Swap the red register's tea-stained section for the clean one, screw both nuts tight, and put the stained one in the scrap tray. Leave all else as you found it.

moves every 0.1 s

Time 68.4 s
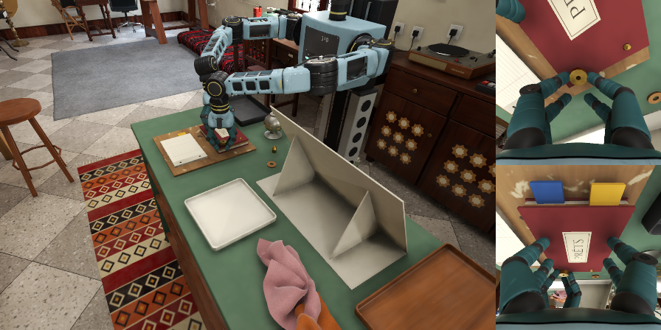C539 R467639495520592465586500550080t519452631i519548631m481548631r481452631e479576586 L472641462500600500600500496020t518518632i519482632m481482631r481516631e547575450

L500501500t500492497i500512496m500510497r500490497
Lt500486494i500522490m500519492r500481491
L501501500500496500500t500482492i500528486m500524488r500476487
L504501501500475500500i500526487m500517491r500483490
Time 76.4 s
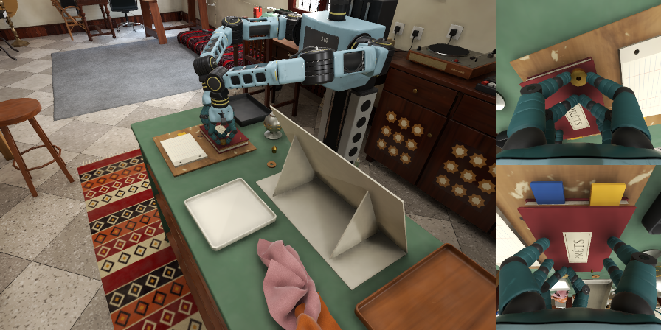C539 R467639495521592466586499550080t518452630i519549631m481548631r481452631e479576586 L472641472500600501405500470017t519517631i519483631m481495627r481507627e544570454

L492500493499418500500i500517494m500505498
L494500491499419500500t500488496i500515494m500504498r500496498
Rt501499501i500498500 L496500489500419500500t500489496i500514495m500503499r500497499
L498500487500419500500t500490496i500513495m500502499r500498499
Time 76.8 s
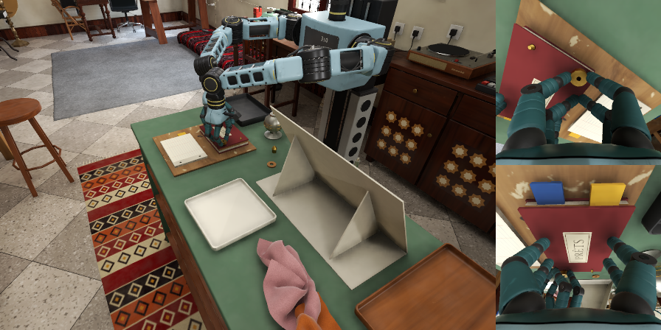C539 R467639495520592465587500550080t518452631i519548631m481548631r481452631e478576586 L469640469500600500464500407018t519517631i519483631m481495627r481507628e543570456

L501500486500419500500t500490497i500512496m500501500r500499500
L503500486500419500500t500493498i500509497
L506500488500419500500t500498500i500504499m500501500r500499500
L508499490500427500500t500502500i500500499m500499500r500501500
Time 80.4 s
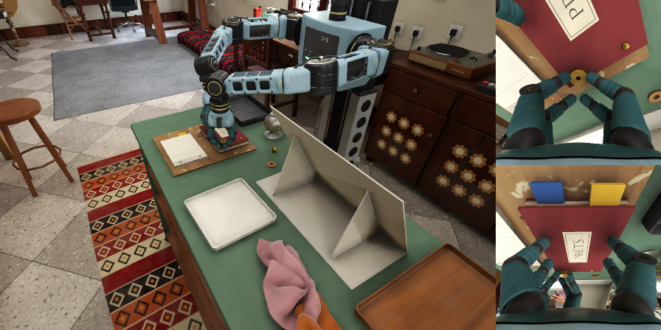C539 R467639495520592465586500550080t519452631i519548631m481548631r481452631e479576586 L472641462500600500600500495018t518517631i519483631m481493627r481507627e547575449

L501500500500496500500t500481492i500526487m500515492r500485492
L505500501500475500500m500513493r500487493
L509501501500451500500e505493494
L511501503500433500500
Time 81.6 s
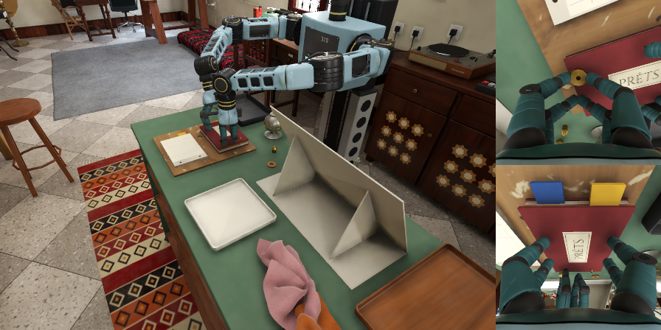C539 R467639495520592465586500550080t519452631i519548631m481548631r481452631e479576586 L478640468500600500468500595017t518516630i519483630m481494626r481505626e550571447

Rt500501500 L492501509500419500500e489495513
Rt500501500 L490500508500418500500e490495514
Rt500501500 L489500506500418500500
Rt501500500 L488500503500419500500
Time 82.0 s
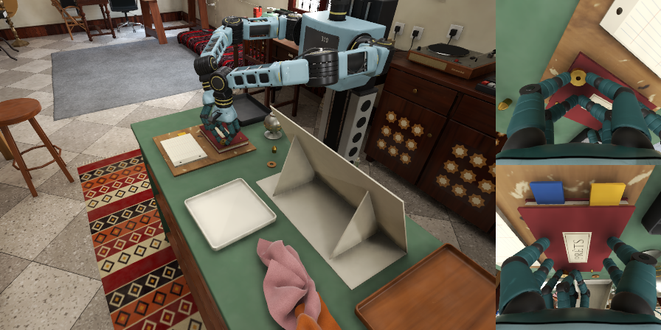C539 R467639495520592465586500550080t518452631i519548631m481548631r481452631e479576586 L475640472500600500406500535017t518516630i519483630m481494626r481505626e547570451

L488500500500419500500
L489500497500419500500
Rt500500501 L490500495500419500500
L491500492500419500500
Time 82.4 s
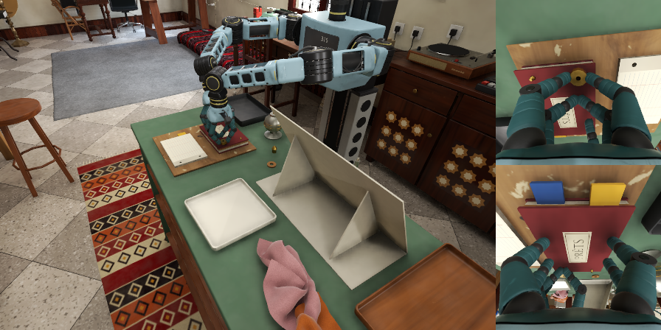C539 R467639495520592465586500550080t519452631i519548631m481548631r481452631e479576586 L471640471500600500414500449017t518516630i519483630m481494626r481505626e544570455

L493500490500419500500
Ri500497500 L495500488499419500500
Rt501500500 L498501488499419500500
L501501487500419500500
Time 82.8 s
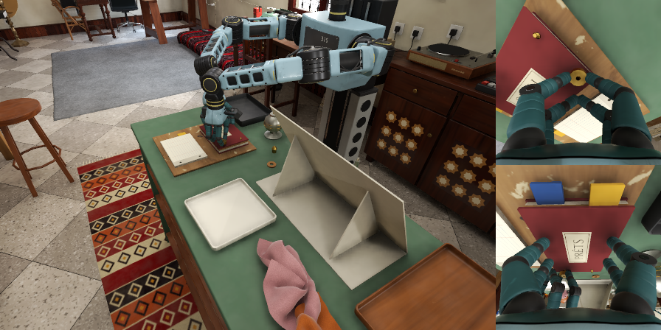C539 R467639495520592465587500550080t518452631i519548631m481548631r481452631e478576586 L468640468500600500486500401017t518516630i519483630m481494626r481505626e543570457

L504501487500419500500t500486495i500520491m500510495r500490495
L507501488500419500500t500495499i500507498m500503499r500497499e504491495
L508501490500427500500t500501500i500499500m500499500r500501500
Ri500498501 L504500495500468500500t500503500i500497500m500497500r500503500
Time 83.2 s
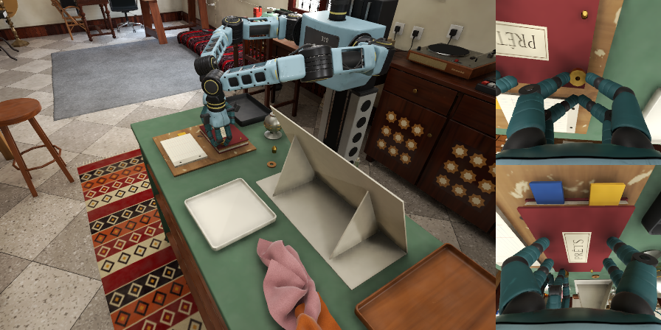C539 R467639495520592465586500550080t518452631i519548631m481548631r481452631e478576586 L469640464500600500567500425019t518517631i519481631m481493627r481506627e544568455

L498501501500516500500t500505500i500496500m500495500r500505500
L495501507500553500500t500508500i500494500m500489502r500512502
L495502511500571500500t500506500i500494500m500487503r500513503
L497501513500578500500i500497500m500488503r500512503
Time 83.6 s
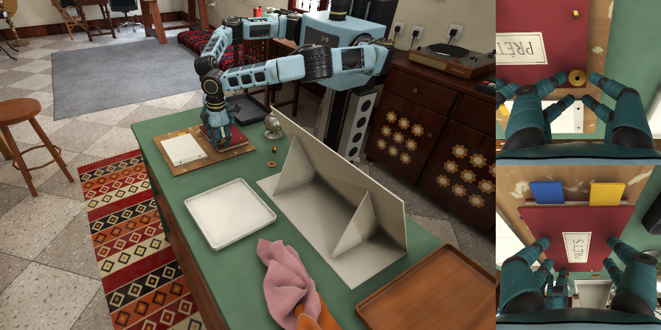C539 R467639495520592465586500550080t519452631i519548631m481548631r481452631e479576586 L469640465500600500539500408032t518524631i519476631m481485628r481515628e543569456

L499501514500580500500m500492503r500508503
Rt501501501 L502501513500581500500i500501500m500495502r500505502
L504502512500581500500r500503501
L507502510500581500500
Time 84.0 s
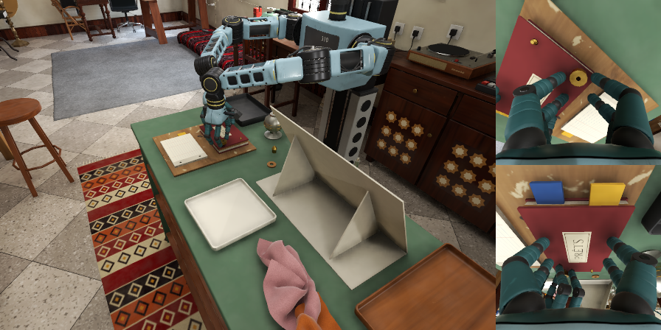C539 R467639495520592465586500550080t519452631i519548631m481548631r481452631e478576586 L469640469500600500454500411034t518525631i519475631m481477631r481523631e543570456

Rt501501500 L510502509500581500500m500499500
L512501506500581500500r500501500
L513501503500581500500
L513502501500581500500e508497489
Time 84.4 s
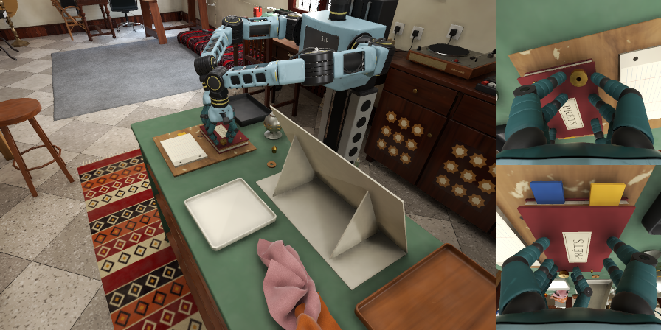C539 R467639495520592465586500550080t519452631i519548631m481548631r481452631e478576586 L472640472500600500402500481033t518525631i519475631m481476631r481524631e545571453

L512502498500580500500
L511502496500580500500
L510502493500581500500
L509502491500581500500
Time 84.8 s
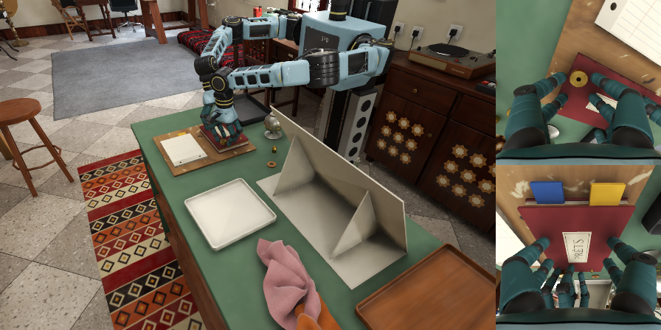C539 R467639495520592465586500550080t519452631i519548631m481548631r481452631e479576586 L476641470500600500423500564033t518525631i519475631m481476631r481524631e548570449

Rt500501500 L508502489500581500500
L506502488500581499500
Ri500498501 L502502488500581499500
L499502489500581500500
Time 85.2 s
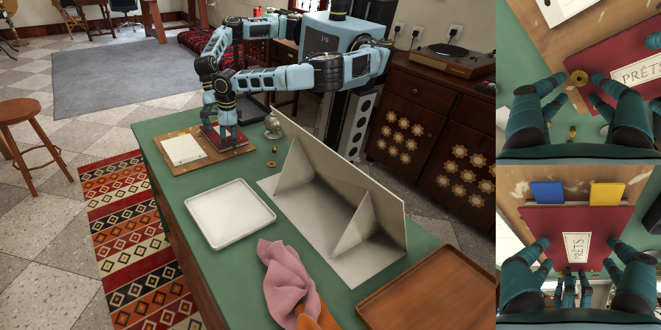C539 R467639495520592465586500550080t518452631i519548631m481548631r481452631e479576586 L478641466500600500502500600033t518525631i519475631m481476631r481524631e550572446

L496502489500581500500
L493502490500581500500
Rt501501501 L491501491500581500500t501495500i500505500m500505500r500495500
L489500494500581500500t501490500
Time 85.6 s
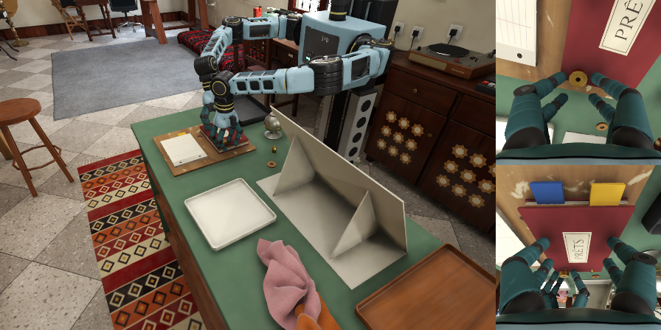C539 R467639495520592465586500550080t518452631i519548631m481548631r481452631e479576586 L476641463500600500579500562032t518524631i519476631m481476631r481524631e550574447

L489500496500577500500i500505500
L491501498500556500500t500496500i500505500m500505500r500495500
L495501498500532500500t500502500i500505500m500505500r500496500
Li500505500r500496500
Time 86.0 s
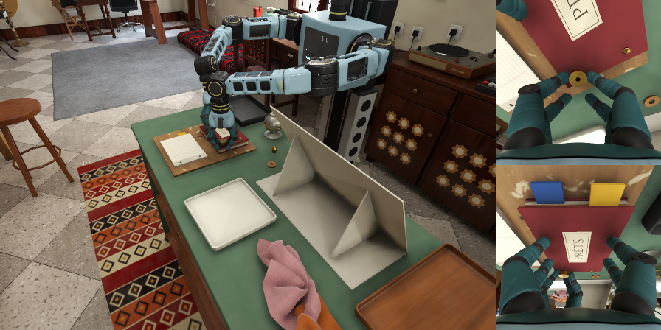C539 R467639495520592465586500550080t519452631i519548631m481548631r481452631e479576586 L473641462500600500600500499021t519518631i519481631m481482631r481518631e548576449

Lt500492498i500509497m500508497r500492497
Lt500485495i500518492m500516493r500483493
Lt500488496i500515494m500512495r500488495
Re500503500 L501501500500496500500t500493498i500511496m500503499r500497499e499495501
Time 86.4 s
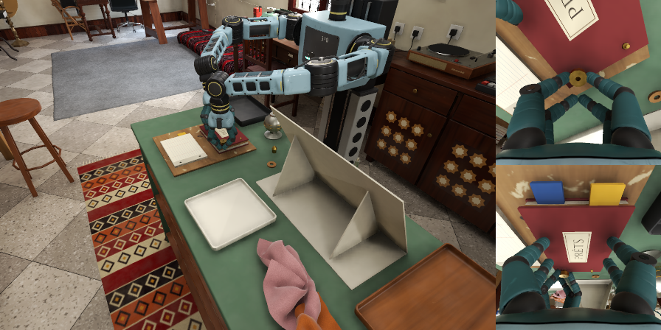C539 R467639495520592465586500550080t519452631i519548631m481548631r481452631e478576586 L473641462500600500600500495018t519516631i519482631m481494627r481507627e548576449

L504500501500475500500t500495498i500509497m500497501r500503501
Rt501501500 L508500502500451500500t500495499i500508497m500496501r500504501
L511500504500433500500t500495499
L511501506500424500500t500494498m500499500r500501500
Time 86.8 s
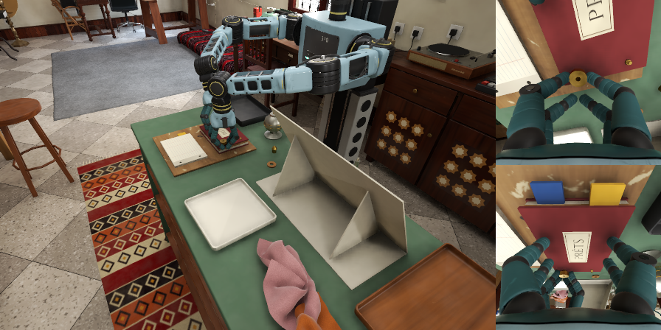C539 R467639495520592465586500550080t519452631i519548631m481548631r481452631e478576586 L475641462500600500594500535019t519517631i519482631m481490628r481510628e549574448

L510500508500421500500t500493498i500511496m500501500r500499500
Rt500501500 L508500510500420500500t500493497i500512495m500503499r500497499
L505500511500419500500t500492497i500513495m500504499r500496499
L502500512500419500500t500491496i500514494m500504498r500496498
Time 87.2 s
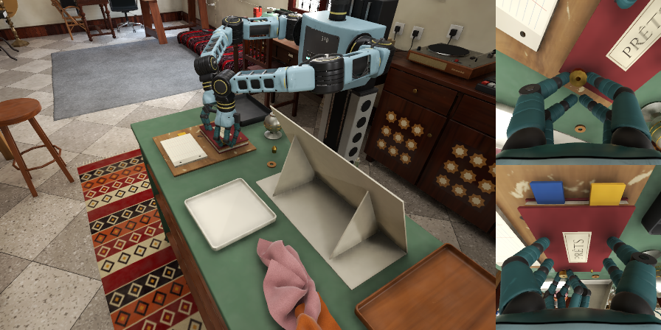C539 R467639495520592465586500550080t519452631i519548631m481548631r481452631e479576586 L478641465500600500534500594018t519517631i519482631m481492628r481508627e550572446

L500500512500419500500i500514495e495493506
Ri500497500 L497500512500419500500m500503499
L494500511500418500500m500502499
L492500510500418500500i500513495
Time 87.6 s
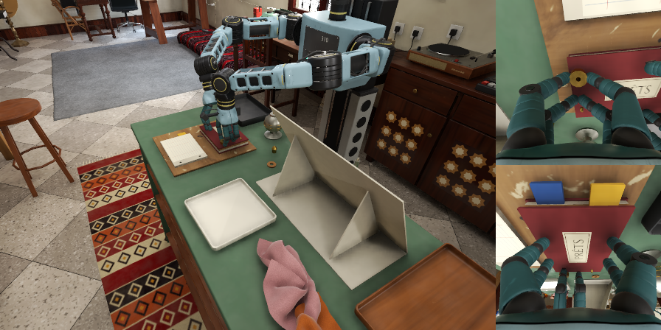C539 R467639495520592465586500550080t518452631i519548631m481548631r481452631e479576586 L477641469500600500448500586018t519517630i519483631m481493627r481507627e549571448

L490500508500418500500
L489500506500419500500
L488500503500419501500
L488501500500419501500
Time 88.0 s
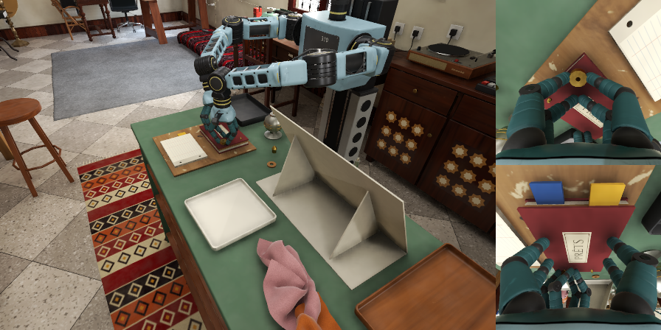C539 R467639495520592465587500550080t518452631i519548631m481548631r481452631e479576586 L474641472500600501401500513018t519517630i519482631m481493627r481507627e546571452

L488501497500419500500
Rt501502501 L489501495500419500500e490498514
L490501493500419500500
Ri500498501 L492500491499419500500
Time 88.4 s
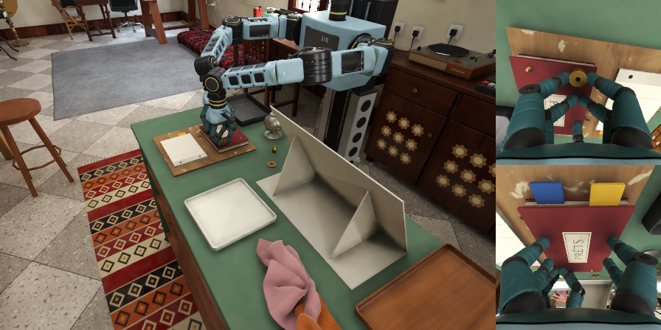C539 R467639495520592465587500550080t518452631i519548631m481548631r481452631e478576586 L470641471500600501428500431018t519517630i519482631m481493627r481507627e543571456

L494500489499419500500
L497500488500419500500
Rt501502500 L501500487500419500500
Ri500497501 L504500487500419500500
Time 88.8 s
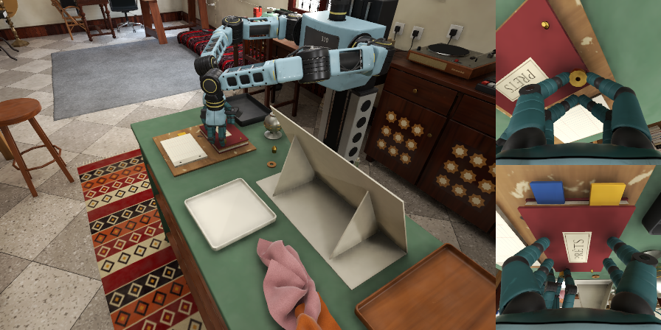C539 R467639495520592465586501550080t519452631i519548631m481548631r481452631e478576586 L468641467500600500508500400018t519516630i519482631m481493627r481507627e543570457

L506499489500419500500
L507499490500424500500
L506498494500444500500
L504498496
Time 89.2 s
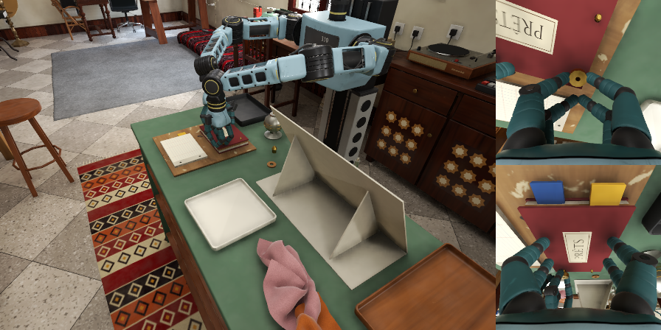C539 R467639495520592465586500550080t519452631i519548631m481548631r481452631e479576586 L470640463500600500578500438018t519516630i519482631m481493627r481507627e544568455

L502498498
L501497499
Ri500497502 L501498500
hold
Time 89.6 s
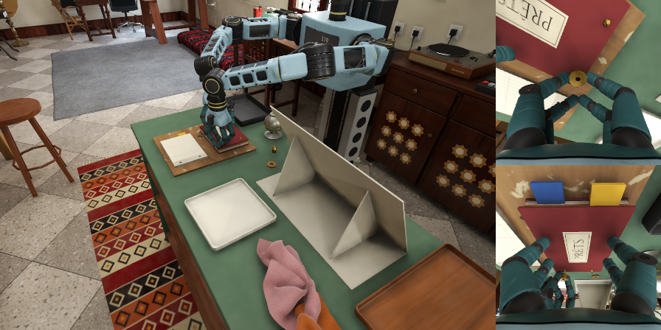C539 R467639495520592465586500550080t519452631i519548631m481548631r481452631e479576586 L470639462500600500585500448018t519516630i519482631m481493627r481507627e545567454

hold
hold
R501501500t500501501i500496501 L514497496500520500500
R501495500 L526495493500540500500e519486477
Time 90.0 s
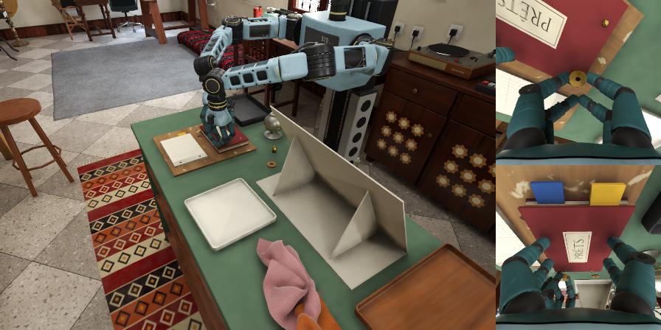C539 R467639495521592466586500551080t519452631i519548632m481548631r481452631e479576586 L471639462500600500583500444018t519516630i519482631m481493627r481507627e545566453

R501489502500498501500i500496500 L534495491500556500500
R499483507501493502500t500494500i500504500m500507500r500493500 L537499493500563499500
R491482520506476506500t500482500i500520499m500519500r500481500 L536502496500566499500
R482485534511459511500t500471492i500531492m500529493r500472493 L534506497500567499500
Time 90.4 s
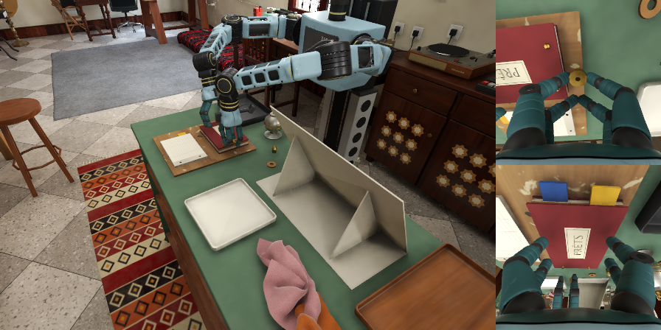C539 R466635497521593469582501558088t519446632i519551633m481554632r481446632e478574586 L481638460499600500533500406018t519516630i519482631m481493627r481507627e554562444

R475488545513445515500r500477493 L534507497500567499500
R472491551513439518500t500486493 L535508497500567499500
R469492555510436521500 L536510497500565499500
R469492554507435522500e499484525 L535514497500562500500
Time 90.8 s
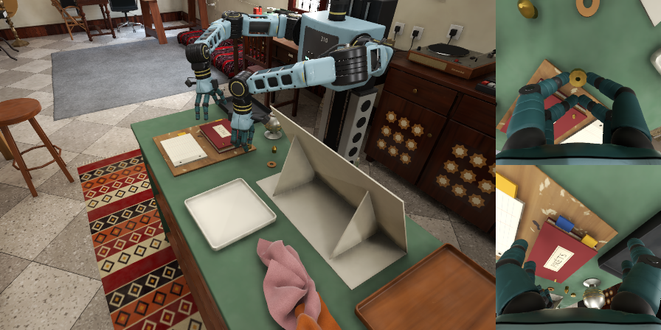C539 R457632512514599492533502594112t519423624i519575625m481576625r481424625e479570587 L492640459499600500461499408018t519516630i519482631m481493627r481507627e563563436

R475495543503434518500e499488525 L531521497500553500500e520507486
R483497529501433512500e500492519 L524526498500541499500
R491500516501432506500i500501500 L517525499500528499500
R497501507501432503500 L511519500501517499500
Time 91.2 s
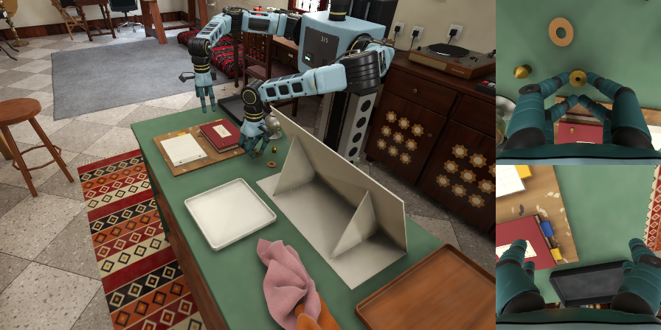C539 R450630522501600499460501592112t519423624i519577624m481577624r481423625e478567594 L500647458500600500421500438018t519516630i519482631m481493627r481507627e568566433

R500501503501431501500 L507513500500509500500
R501501501500431500500 L504508500500505500500
R501501501500431500500
R501501501500431500500
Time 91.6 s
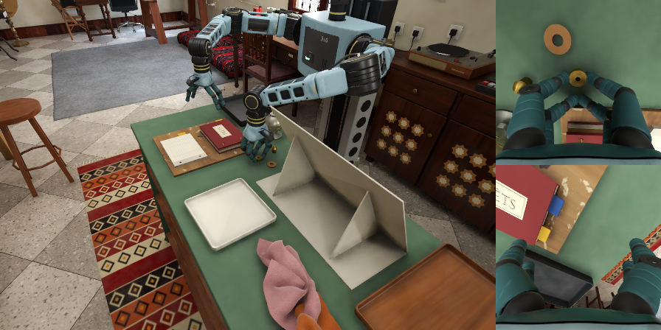C539 R451630523500600500408500539112t519423624i519577624m481577624r481423625e478568595 L502650458500600500416500445018t519516630i519482631m481493627r481507627e568567432

R501501500500432500500 Li499513495
R501501500500434500500
R501501500500447500500 Li499513495
R501501501500462500500 Lt500491498i499513496
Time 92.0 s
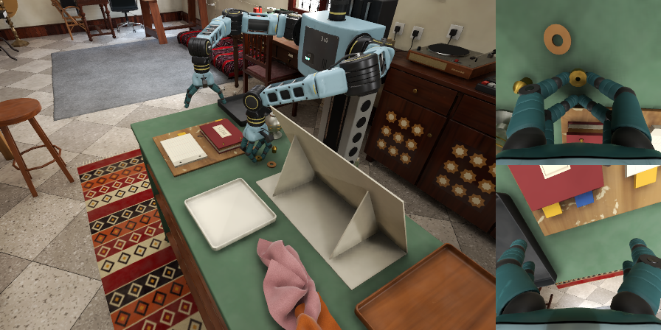C539 R451630523500600500405500469112t519423624i519577624m481577624r481423625e478570595 L502650458500600500416500446018t519516630i519482630m481493627r481507627e568567432

R501501501500477500500 Li499513496
R500501501500487500500 Li499513495
Li499513495
Li499513496
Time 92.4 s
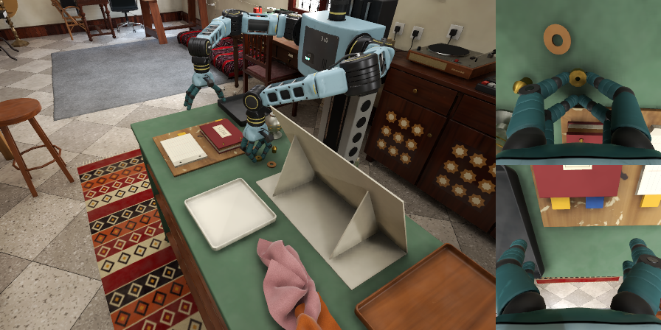C539 R451630523500600500413500450112t519423624i519577624m481577624r481423625e478570595 L502650458500600500416500446018t519516631i519482631m481493627r481507627e568567432

R501501500 Lt500492497i499513496
Li499513496
Li499513496
Li499513496
Li499513496
Li499513496
Lt500494498i499510497m500501500r500499500
L502501500500498500500t500498499i500503499
L502501500500497500500t500501500i500499500m500499500r500501500
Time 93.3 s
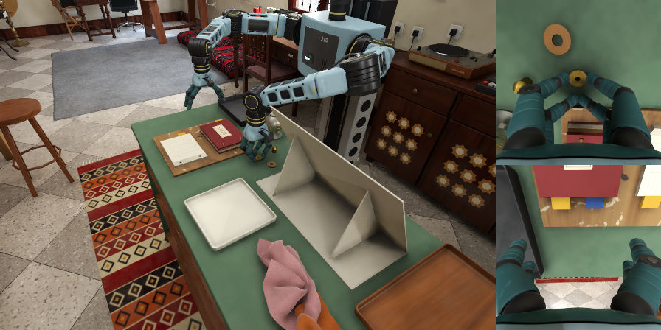C539 R451630523500600500414500450112t519423624i519577624m481577624r481423625e478570595 L502650458500600500416500445019t519517631i519482631m481493627r481507627e568567432

Lt500503500i500497500m500497500r500503500
L501498500t500505500i500495500m500495500r500505500
L501490500t500509500i500491500m500487502r500513502
L499480502t500507500i500493500m500487503r500512503
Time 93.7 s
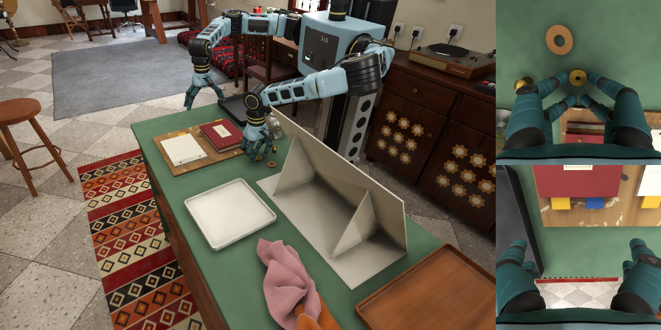C539 R451631523500600500414500450112t519423624i519577624m481577624r481423625e478570595 L502649458500600500418500443028t519522631i519477631m481488627r481512627e569566432

L492473509t500515500i500484500m500477503r500523503
L484470518500502500500t500524500i500475500m500469502r500531502
L472471529500503500500t500533500i500466500m500461501r500539501
L464475537500504500500t500538496i500461495m500458497r500542497
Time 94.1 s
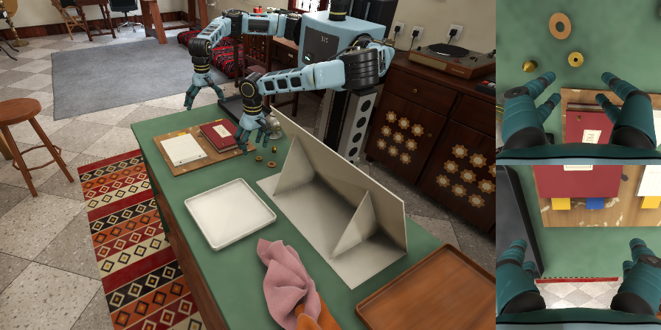C539 R451630523500600500414500450112t519423624i519577624m481577624r481423625e478570595 L498640462500600500417500445075t519546631i519455632m481459631r481542631e566563434

L458482543500504500500t500530493i500468493m500465493r500535493
L454489546t500519493i500480493m500477493
L452495547500503501500
L451498546
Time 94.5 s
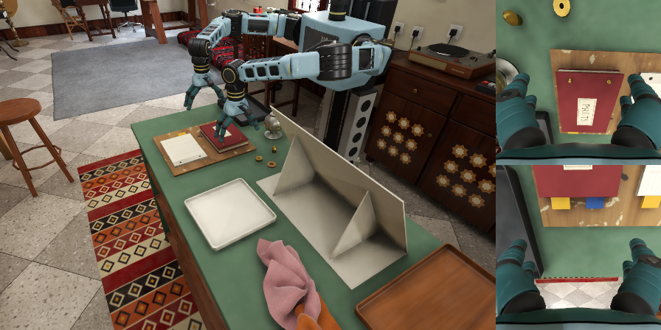C539 R451631523500600500414500450112t519423624i519577624m481577624r481423625e478570595 L483635476501600500415501448112t519576625i519424626m481425626r481575625e552563446

L461500538
L473500528
L485500516
L493500508
